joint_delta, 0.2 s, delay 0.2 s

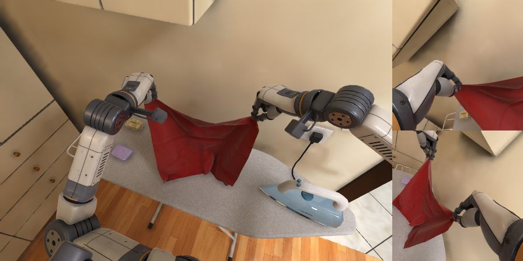R joints 103 12 -76 83 83 -57 22, 480 149 1256, 15 24 -96, 55 79 28, 0, tips 11 42 124, 19 50 125, 7 45 63, -10 43 56, -22 42 51. L joints -8 72 49 111 66 -67 18, 445 449 1256, 51 5 -86, -84 -18 -51, 0, tips 8 -42 124, 17 -50 125, 6 -45 63, -10 -43 56, -22 -42 51. Torso joints 666. Camera 73 179 1664, 58 21 -79, 35 -94 1

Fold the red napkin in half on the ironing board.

R529474516415474515419500t505514494i500485493m500500500r500500500l501499501 L510661358413434706641500t509478491i503520490m500500501r500500500l501501500
